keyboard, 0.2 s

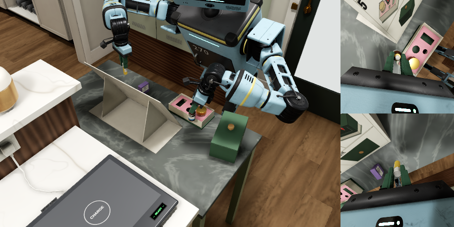R -231 888 1254, 0 100 0, -59 0 81, 18. L 94 892 940, -33 94 11, 32 0 95, 18. Base. Camera 1022, 0 70 71, 100 0 0

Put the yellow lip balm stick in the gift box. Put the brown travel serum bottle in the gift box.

R> d29 s7 q1 x5 L> a1 w14 x4
